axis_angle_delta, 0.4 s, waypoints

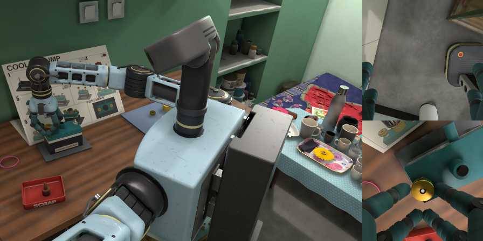R 598 -97 115, 0 -1 -100, -81 -59 0, 26, tips 19 -21 131, 19 20 131, -19 7 131, -19 -7 131. L 337 472 221, 0 0 -100, 0 -100 0, 112, tips 19 66 131, 19 -66 131, -19 -66 131, -19 66 131. Base. Camera -160 576 811, 32 -78 -55, -89 -44 11

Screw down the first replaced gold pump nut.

right position: 0.5 0.3 0.0; rotation: 0.00 0.00 -1.00 19.3; gripper: 0.7; thumb: 0.0 0.4 -0.1; index: 0.0 -0.6 -0.2; middle: 0.0 -0.5 -0.2; ring: 0.0 0.5 -0.2
left position: 0.0 0.0 0.0
base: 0.0 0.0 0.0
